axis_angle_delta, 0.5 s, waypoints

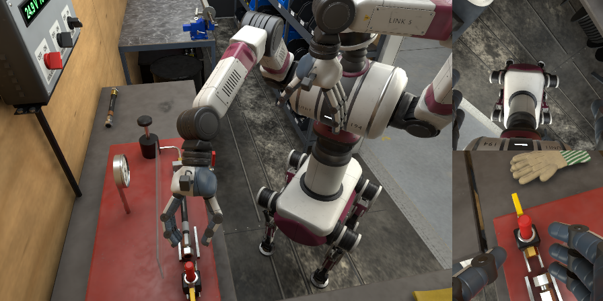R 823 -78 196, 60 35 -72, 52 -86 2, 42, tips 0 -30 145, 23 29 147, 0 29 147, -23 29 147. L 460 0 333, 0 0 -100, 0 -100 0, 126, tips 0 76 145, 23 -74 147, 0 -74 147, -23 -74 147. Camera 1071 182 751, -61 -43 -67, -57 82 0

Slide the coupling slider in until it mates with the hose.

right position: 4.2 2.6 -3.4; rotation: 0.69 -0.70 -0.19 4.1; gripper: 4.2; thumb: 0.0 0.0 0.0; index: 0.0 -0.1 0.0; middle: 0.0 0.0 0.0; ring: 0.0 0.0 0.0
left position: 0.0 0.0 0.0
